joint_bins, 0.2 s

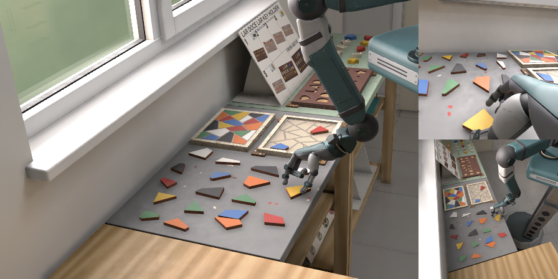R joints -57 88 120 -78 53, 234 338 24, -20 58 -79, 95 30 -2, 32, tips 15 15 124, 15 79 125, 6 43 74. Torso joints 816. Base. Camera -1030 974 866, 85 -28 -44, -34 -94 -8

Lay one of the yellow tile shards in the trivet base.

128 130 126 128 128 85 128 128 128 128 128 128 128 128 128 128 128 128 128
